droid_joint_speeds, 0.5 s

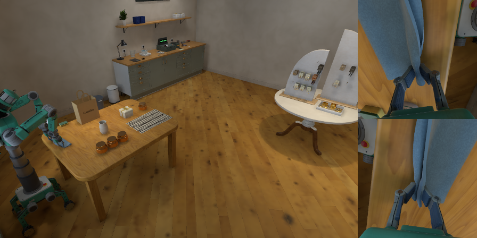R joints 111 -10 30 110 -107 -27 26, 399 -59 785, 17 3 -99, 97 15 17, 7. L joints 111 -2 25 120 -123 -32 53, 373 142 783, 18 2 -98, -97 -15 -18, 7. Torso joints 355. Base. Camera -96 -2318 2291, 62 59 -52, 68 -73 -1

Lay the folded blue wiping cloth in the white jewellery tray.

[0.18, 0.06, 0.06, -0.06, 0.53, 0.02, -0.54, 0.96, 0.33, -0.11, -0.11, -0.02, 0.42, 0.32, -0.30, 0.97, 0.002, 0.000, 0.000, 0.000]
